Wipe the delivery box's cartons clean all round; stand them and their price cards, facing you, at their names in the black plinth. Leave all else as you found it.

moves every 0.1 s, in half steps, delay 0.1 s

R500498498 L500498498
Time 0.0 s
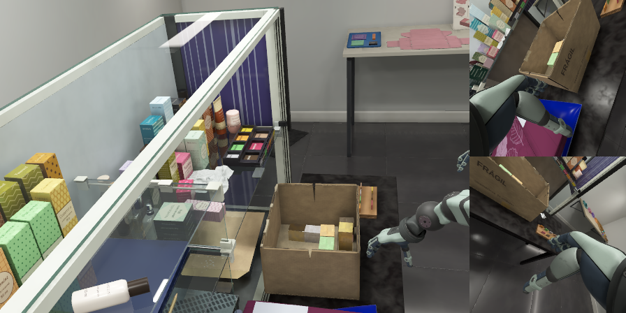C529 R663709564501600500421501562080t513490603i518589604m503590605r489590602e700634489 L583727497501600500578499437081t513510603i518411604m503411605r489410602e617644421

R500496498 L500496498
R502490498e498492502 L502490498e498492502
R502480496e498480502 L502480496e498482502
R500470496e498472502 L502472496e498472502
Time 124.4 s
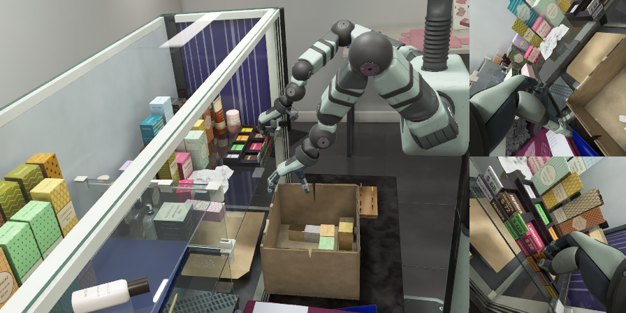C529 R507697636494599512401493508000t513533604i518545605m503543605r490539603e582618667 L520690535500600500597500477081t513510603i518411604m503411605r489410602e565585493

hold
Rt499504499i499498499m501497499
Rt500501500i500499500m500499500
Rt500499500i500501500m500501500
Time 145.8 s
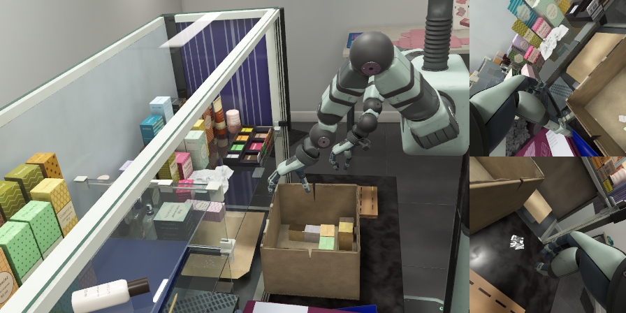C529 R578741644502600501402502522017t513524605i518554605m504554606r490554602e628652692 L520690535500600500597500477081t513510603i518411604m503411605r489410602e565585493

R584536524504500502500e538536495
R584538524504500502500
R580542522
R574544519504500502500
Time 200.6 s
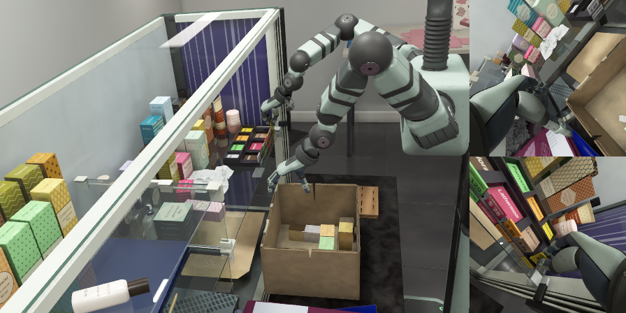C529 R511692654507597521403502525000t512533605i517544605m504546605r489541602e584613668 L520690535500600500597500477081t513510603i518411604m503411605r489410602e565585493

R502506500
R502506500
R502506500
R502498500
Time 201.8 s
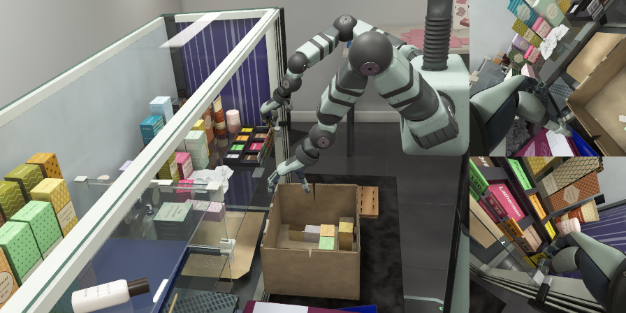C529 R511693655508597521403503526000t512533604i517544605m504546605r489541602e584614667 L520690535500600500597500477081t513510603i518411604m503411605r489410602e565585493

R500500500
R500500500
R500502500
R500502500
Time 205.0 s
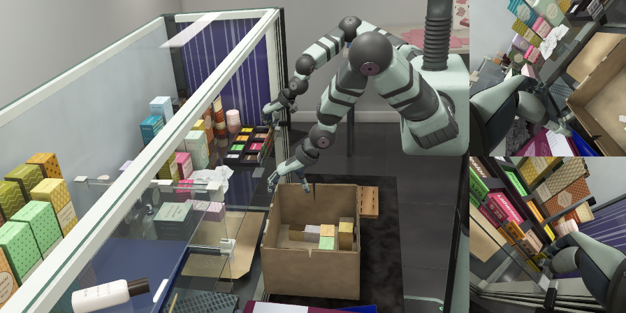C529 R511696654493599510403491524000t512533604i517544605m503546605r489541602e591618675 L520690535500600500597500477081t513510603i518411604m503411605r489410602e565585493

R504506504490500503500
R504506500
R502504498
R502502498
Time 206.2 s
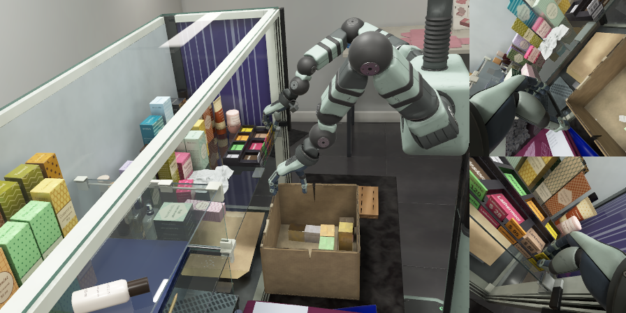C529 R511697654492600505403491525002t512532605i517546605m503547605r489542602e593619677 L520690535500600500597500477066t513501605i518422605m503422605r490421602e565585493

Rt500495500i500505500m500504500r500505500 Lt500493500i500503500m500502500
Rt501491499i500509500m500507500r500510500 Lt500499500i500500499m500501500r500501500
Rt501493499m500505500r500508500 Lt500497500i500501500m500501500r500501500
Rt501496500i500504501r500508500 Lt500501500
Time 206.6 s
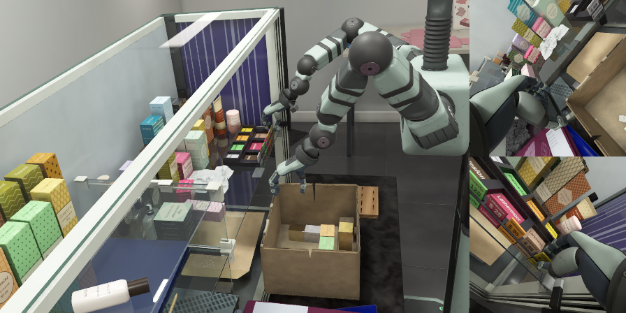C529 R511697655492600505403491525015t513525604i517553605m503553605r489550602e593619677 L520690535500600500597500477061t513497605i518424605m503423605r490423602e565585493

Rt500499500i500501500m500501500 Li500501500
hold
R502496498t500501500 L498498502
R502490500 L491496509500502500500
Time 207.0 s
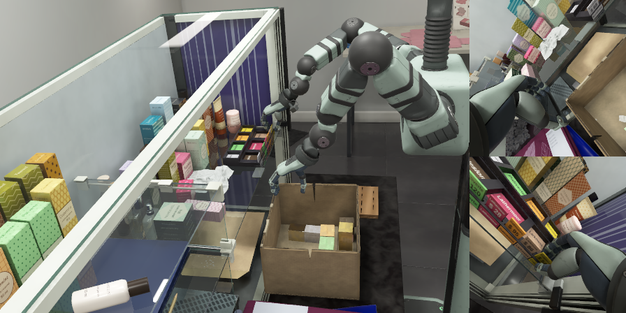C529 R511697655492600505403491525017t513524604i517554605m503554605r489554602e593619677 L519690535500600500597501477060t513497605i518425605m503424605r490424602e565585493

R502482498 L477492518500506502500
R506472496 L460486529500508502500
R511468489500500498500 L447482538502512502500
R523466480498500496500 L433478549502514504500
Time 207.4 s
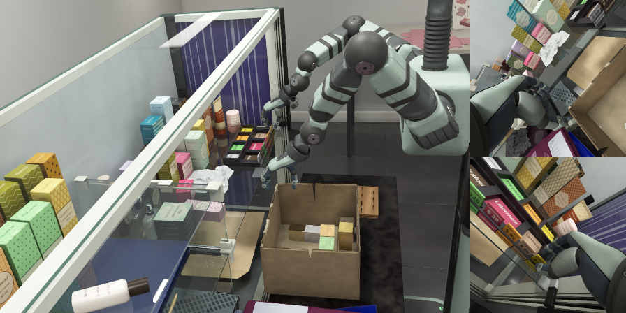C529 R512692654493600505403492525017t513525604i517554605m503554605r489555602e594616677 L511688541499600501596502471060t513497605i518425605m503424605r490424602e563586497

R534468469496498496500 L426476554500514506500
R547476456496498494500e508484497 L424474556502516506500
R558484448495498492500e504486496 L424476558502516504500
R566494447497498492500e504486496 L426484556502512504500
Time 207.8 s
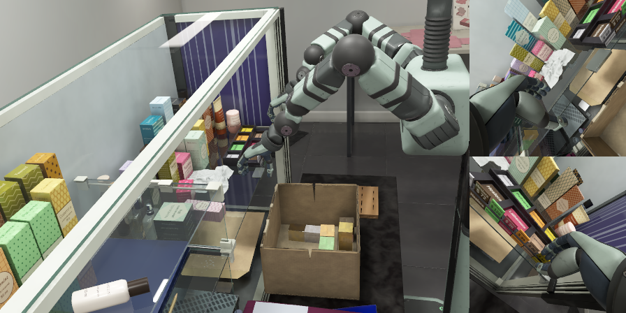C529 R522687645497600502403496523017t513525604i517554605m503554605r489555602e597612677 L493683554496600502592505460060t513497605i518425605m503424605r490424602e557589505

R569504453498498494500 L426494556502510504500
R571516463498498494500 L426506556500508502500
R570524473498500496500 L430516555500504502500
R563530481 L440520551
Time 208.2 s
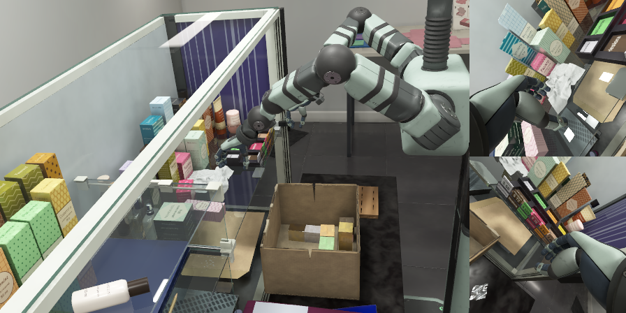C529 R537690636500600500403500523017t513525604i517554605m503554605r489555602e598610677 L477684567495600503589506455060t513497605i518425605m503424605r490424602e548598517

R549528486 L453518542
R527522492 L468512526
R512514495 L483506513
R504506496 L494502502
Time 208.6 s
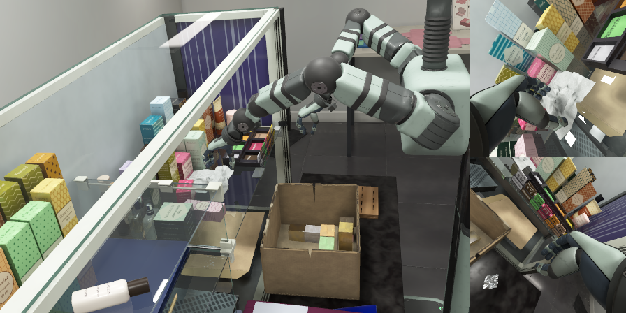C529 R544695635500600500403500523017t513525604i517554605m503554605r489555602e597612677 L468687574494600503589506455060t513497605i518425605m503424605r490424602e544606524

hold
R502498498
hold
L500502498
L496512500
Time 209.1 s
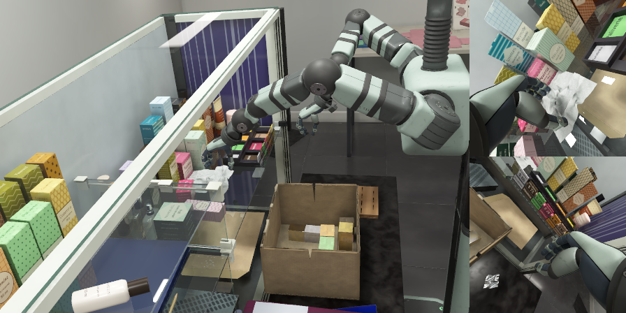C529 R544696635500600500403500523017t513525604i517554605m503554605r489555602e597612677 L468687574494600503589507455060t513497605i518425605m503424605r490424602e544606524

L492522501
L486534501500500502500
L482538501
L486530501
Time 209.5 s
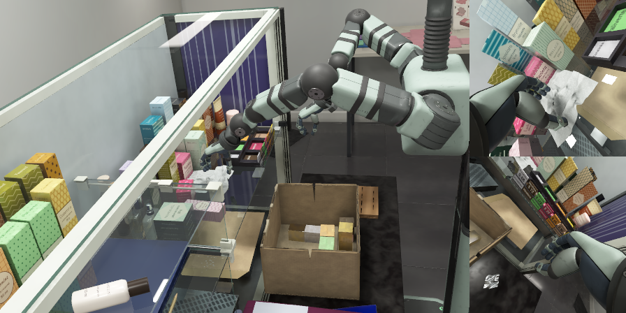C529 R544696635500600500403500523017t513525604i517554605m503554605r489555602e597612677 L465694575494600503589507455060t513497605i518425605m503424605r490424602e541613527

L492518501
hold
L504500498
hold
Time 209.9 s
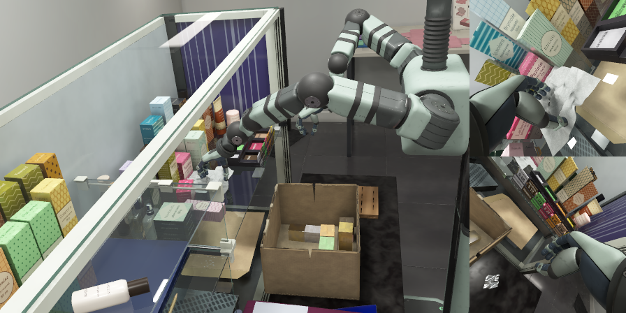C529 R544696635500600500403500523017t513525604i517554605m503554605r489555602e597612677 L463697575493600503589507455060t513497605i518425605m503424605r490424602e540615528

hold
hold
L502502498
L502504498
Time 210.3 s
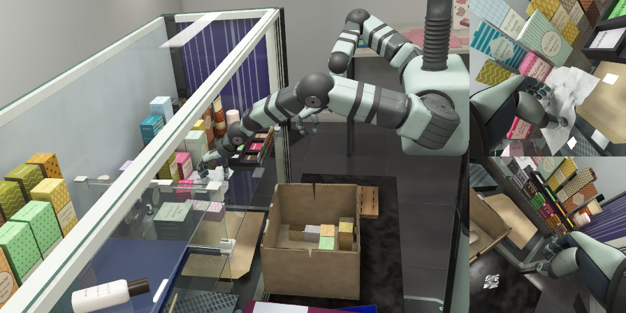C529 R544696635500600500403500523017t513525604i517554605m503554605r489555602e597612677 L463698575493600503589507455060t513497605i518425605m503424605r490424602e540615527

L502506498
L502508498
L502510498
L502510498
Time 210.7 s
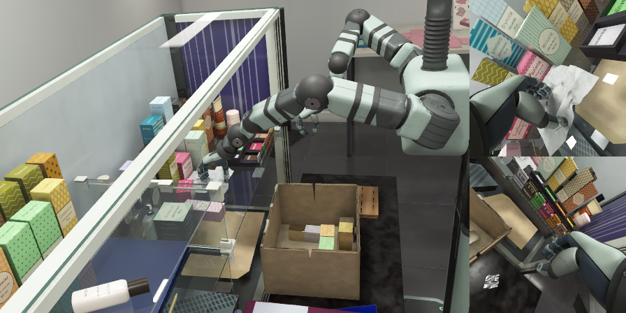C529 R544696635500600500403500523017t513525604i517554605m503554605r489555602e597612677 L463700575493600503589507455060t513497605i518425605m503424605r490424602e540617528

L504508498
L504508498
L502510498
L502508498
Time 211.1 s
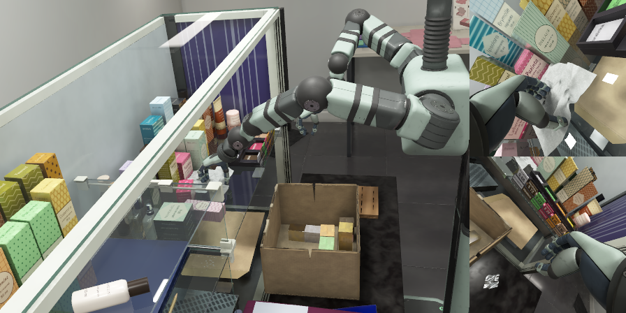C529 R544695635500600500403500523017t513525604i517554605m503554605r489555602e597612677 L463701575493600503589508455061t513498604i518425605m503424605r490424602e539618528

L504498498
Lt500499500
hold
hold
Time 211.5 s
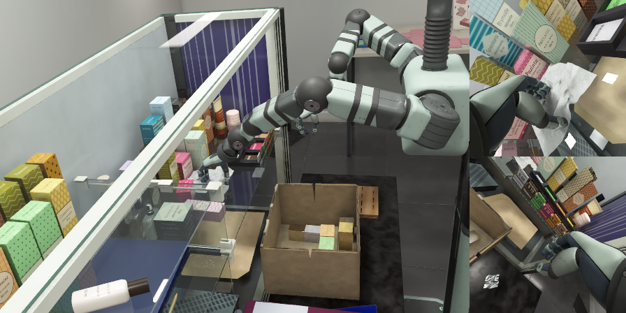C529 R544696635501600500403501523017t513525604i517554605m503554605r489555602e597612677 L463701575494600503589507455060t513497604i518425605m503424605r490424602e540618528

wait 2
Lt500497500i500504500m500503500r500503500
L502500498t500495500i500506500m500505500r500505500
Lt500495500i500506500m500505500r500505500
L502502498t500495500i500506500m500505500r500505500
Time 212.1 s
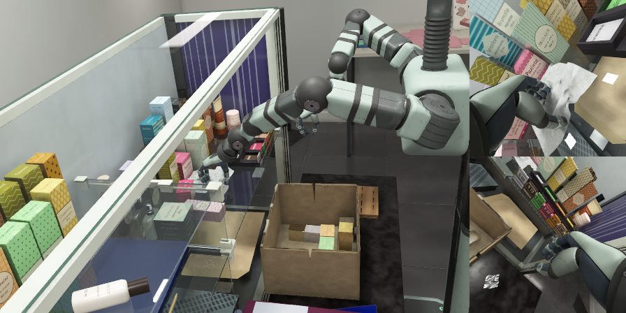C529 R544696635500600500403500523017t513525604i517554605m503554605r489555602e597612677 L463701575493600503589507455053t513494604i518429605m504428605r490428602e540618528

Lt500495500i500505500m500505500r500505500
Lt500495500i500505500m500505500r500505500
Lt500495500i500505500m500505500r500505500
Lt500496500i500505500m500505500r500505500
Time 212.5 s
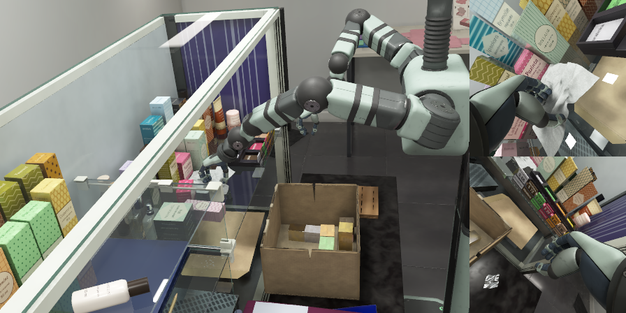C529 R544695635500600500403500523017t513525604i517554605m503554605r489555602e597612677 L463701575493600503589507455043t512489604i518435605m504433605r490433602e539618528

Lt500496500i500504500m500505500r500505500
Lt500496500i500504500m500505500r500505500
Lt500496500i500504500m500505500r500505500
Lt500496500i500504500m500505500r500505500
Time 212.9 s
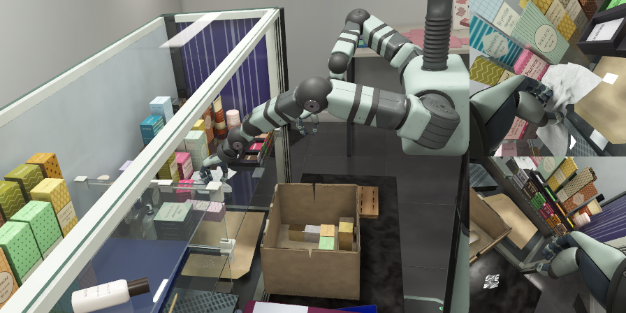C529 R544696635500600500403500523017t513525604i517554605m503554605r489555602e597612677 L463702575493600503589507455033t512485604i517441605m504440605r490439602e539618528

Lt500496500i500504500m500505500r500505500
Lt500496500i500504500m500505500r500505500
Lt500496500i500504500m500505500r500505500
Lt500496500i500504500m500505500r500505500
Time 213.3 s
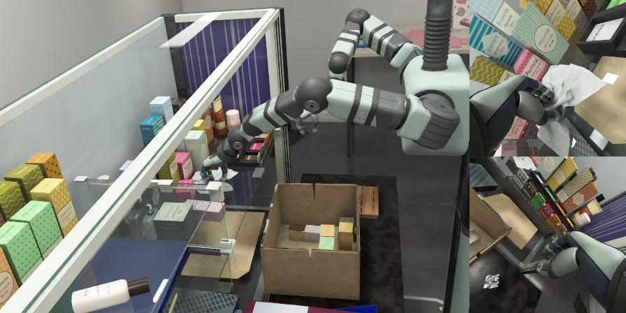C529 R544696635500600500403500523017t513525604i517554605m503554605r489555602e597612677 L463702575493600503589507455023t512481604i517445605m504446605r490446602e539618528

Lt500496500i500504500m500505500r500505500
L502502498t500496500i500504500m500505500r500505500
Lt500496500i500504500m500505500r500505500
L502500498t500496500i500504500m500505500r500505500
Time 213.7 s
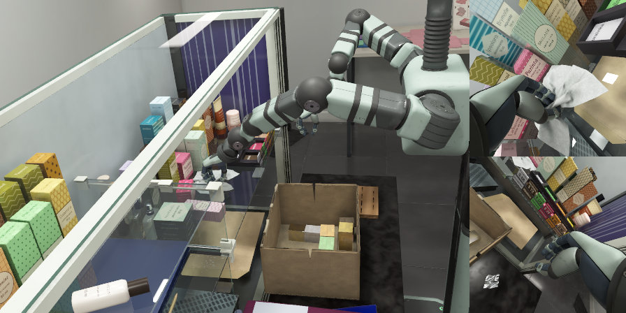C529 R544695635500600500403500523017t513525604i517554605m503554605r489555602e597612677 L463702575493600503589507455013t512476604i517450605m504452605r490452602e539618528

Lt500496500i500505500m500505500r500505500
Lt500496500i500505500m500506500r500505500
Lt500496500i500505500m500506499r500506500
Lt500496500i500505499m500505499r500505500
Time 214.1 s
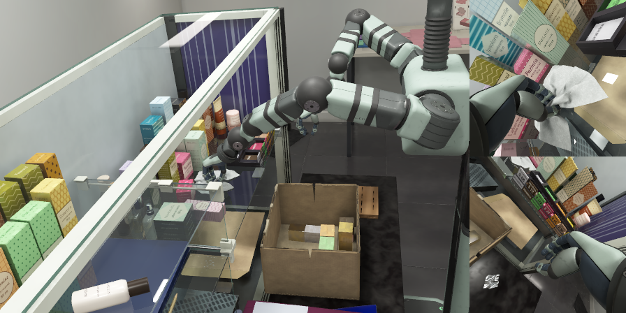C529 R544696635500600500403500523017t513525604i517554605m503554605r489555602e597612677 L463702575493600503589507455002t512472604i518455605m504458606r490458602e539618528

L502500498t500496501i500505499
Lt500496500i500505499m500502500
Lt500494500
Li500502499m500501499
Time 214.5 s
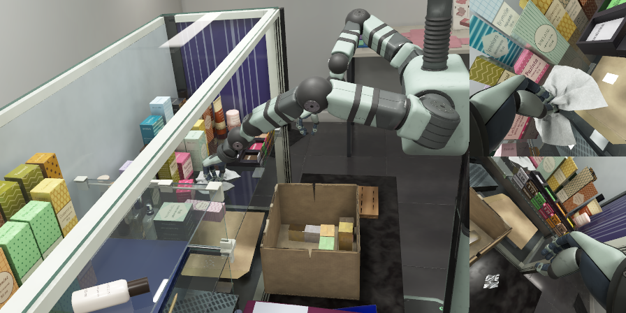C529 R544695635500600500403500523017t513525604i517554605m503554605r489555602e597612677 L463702575493600503589507455000t512470605i518458605m503460606r490462603e539618528

Lt502485495i499507497m500505497
Lt504472487i498515493m501509495
Lt506463477i497522488m502513492
Lm502512493
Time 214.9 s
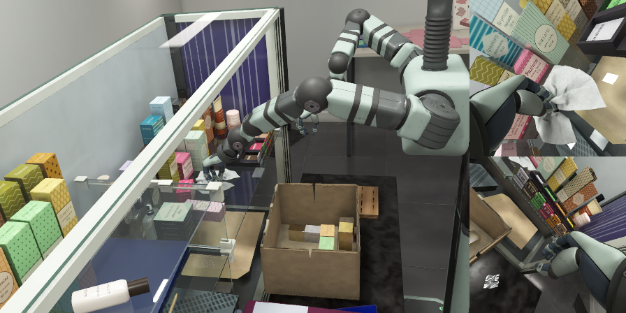C529 R544696635500600500403500523017t513525604i517554605m503554605r489555602e597612677 L463702575493600503589507455000t512467605i518458605m502461605r490462602e539618528

Lt506464478
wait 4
L504502498
hold
hold
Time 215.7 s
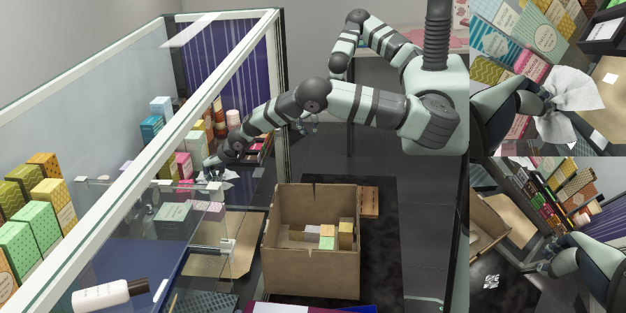C529 R544696635500600500403500523017t513525604i517554605m503554605r489555602e597612677 L463702575493600503589507455000t512466605i518458605m504461606r490462602e539618528

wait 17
L504492498
L508478497
L510458495
L516444495
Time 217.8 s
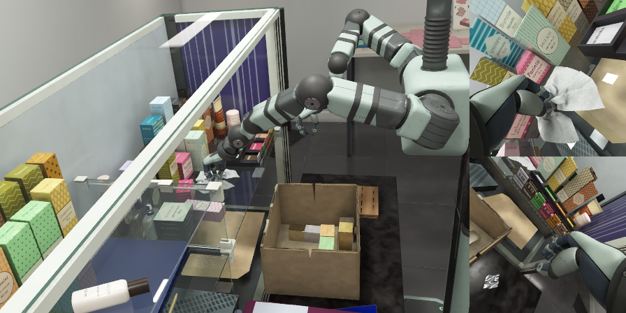C529 R544696635501600500403501523017t513525604i517554605m503554605r489555602e597612677 L464697575493600503589507455000t512466605i518458605m504461606r490462602e541614527

L522430492
L527426488
L536434475
L545448463
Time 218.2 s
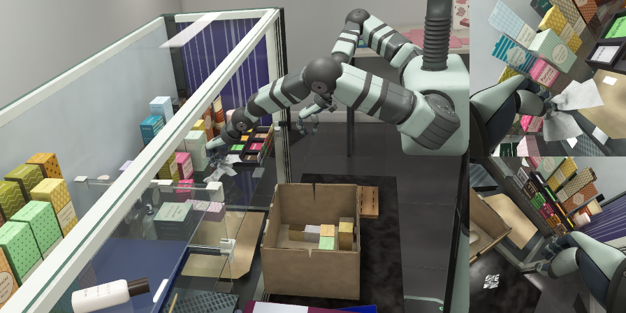C529 R544696635500600500403500523017t513525604i517554605m503554605r489555602e597612677 L470683572493600503589508455000t512466605i518458605m504461606r490462602e546601522

L558462450
L568474439
L573478432
L575482432502500498500
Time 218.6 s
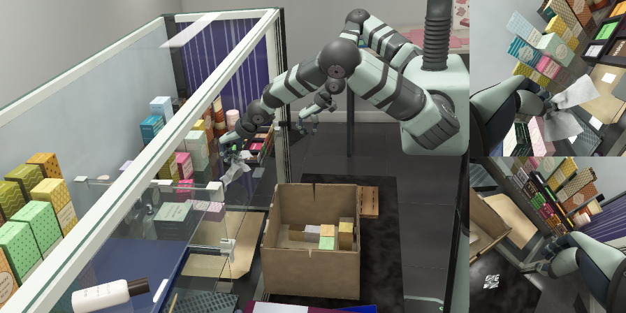C529 R544696635500600500403500523017t513525604i517554605m503554605r489555602e597612677 L484676559493600503589508455000t512466605i518458605m504461606r490462602e556590509

L570488439504496494500
L562494447505488488500
L551504458511480479500e521496456
L542512471516472469500e507508461
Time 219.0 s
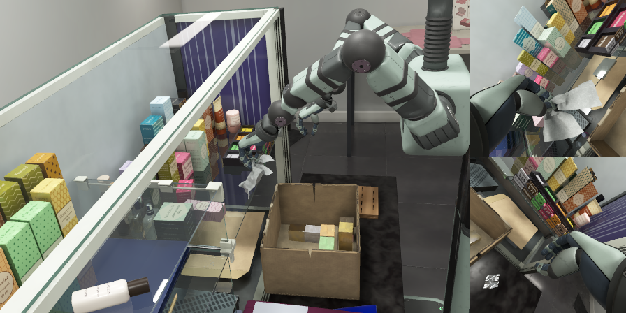C529 R544695634500600500403500523017t513525604i517554605m503554605r489555602e597612677 L498675548501600508593502463000t512466605i518458605m504461606r490462602e564585496

L533520480521462460500
L527526486523458458500
L527528488523456456500
L527528488523454454500
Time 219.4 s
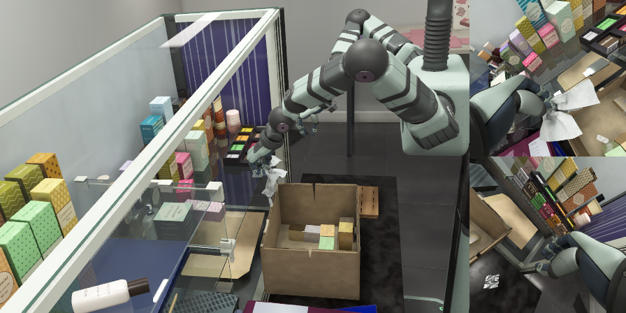C529 R544696634501600500403501523017t513525604i517554605m503554605r489555602e597612677 L505680545527592529596475491000t512466605i518458606m504460606r490462602e562589490

L525526488521454454500
L525522486517454455500
L525520486513452455500
L525518486513452455500
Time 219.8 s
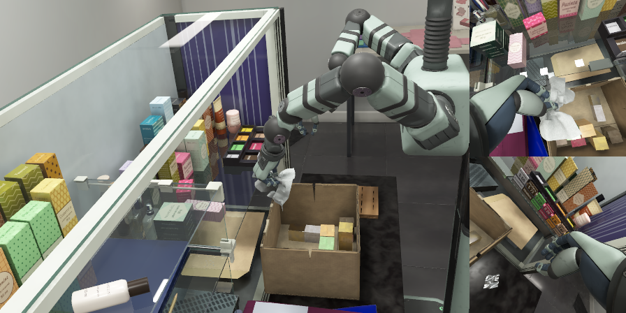C529 R544695634500600500403500523017t513525604i517554605m503554605r489555602e597612677 L511685543542574553579442519000t512466605i518458606m504460606r490462602e559595486

L525518486511452453500
L525516486509452453500
L527516484507452453500
L527516482505452454500
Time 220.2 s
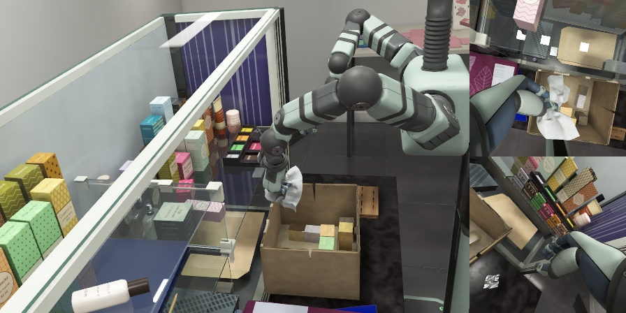C529 R544695634500600500403500523017t513525604i517554605m503554605r489555602e597612677 L516688540542554573542417537000t512466605i518458606m504460606r490462602e557601480

L527514482500454452500
L527512484498454450500
L525510484496454450500
L527510482496458450500
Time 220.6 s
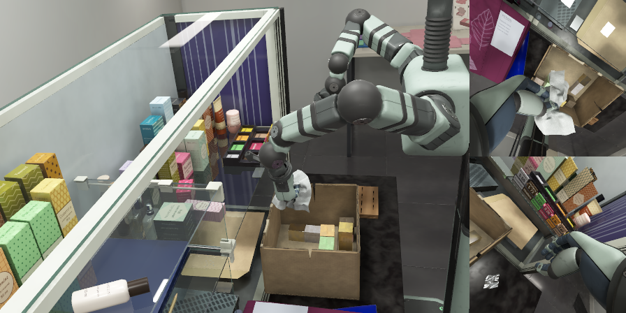C529 R544695634500600500403500523017t513525604i517554605m503554605r489555602e597612677 L521691536531541586493411545000t512466604i518457606m504460606r490462602e556607476

L525508484497462454500
L521506486497466462500
L515504491498476474500t506466479
L510502493499486484500
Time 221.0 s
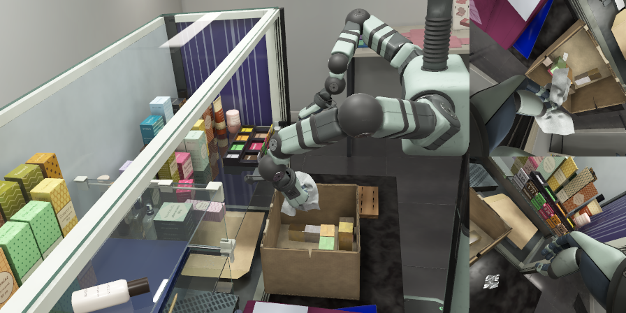C529 R544695634500600500403500523017t513525604i517554605m503554605r489555602e597612677 L524692533519536591457419541000t512466604i518458606m504460606r490462602e556612472

L506500498499494492500
hold
hold
hold
